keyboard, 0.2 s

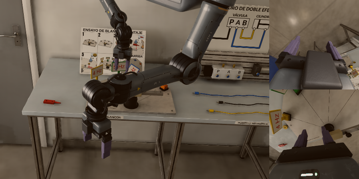R -17 744 1417, -1 100 0, 98 1 -20, 50. L -80 683 730, 0 100 0, -67 0 74, 94. Base. Camera 925, 4 53 85, 100 -7 0

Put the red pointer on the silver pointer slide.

R> a51 r1 s15 e10
